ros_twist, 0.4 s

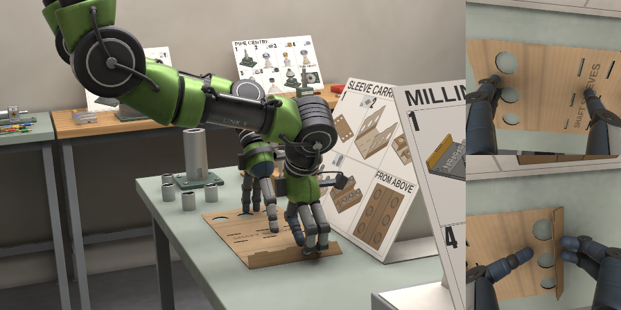R 471 -213 858, -1 -8 -100, -11 -99 8, 37, tips 0 -22 128, 12 31 133, -12 31 132. L 483 -11 866, 1 1 -100, -12 -99 -1, 126, tips 0 74 145, 12 -74 147, -12 -74 147. Base. Camera -78 -1244 1284, 37 90 -21, 92 -39 -6

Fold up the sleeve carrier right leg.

right_twist: {linear: {x: 0.001, y: 0.003, z: 0.002}, angular: {x: 0.10, y: -0.02, z: 0.00}}
right_gripper: {position: 0.027}
right_thumb: {thumb_x: 0.000, thumb_y: -0.014, thumb_z: 0.006}
right_index: {index_x: 0.000, index_y: 0.011, index_z: 0.005}
right_middle: {middle_x: 0.000, middle_y: 0.012, middle_z: 0.005}
left_twist: {linear: {x: 0.000, y: 0.001, z: 0.000}, angular: {x: 0.00, y: 0.00, z: 0.00}}
left_gripper: {position: 0.117}
left_thumb: {thumb_x: 0.000, thumb_y: 0.004, thumb_z: 0.000}
left_index: {index_x: 0.000, index_y: 0.000, index_z: 0.000}
left_middle: {middle_x: 0.000, middle_y: 0.000, middle_z: 0.000}
cmd_vel: {linear: {x: 0.000, y: 0.000}, angular: {z: 0.000}}
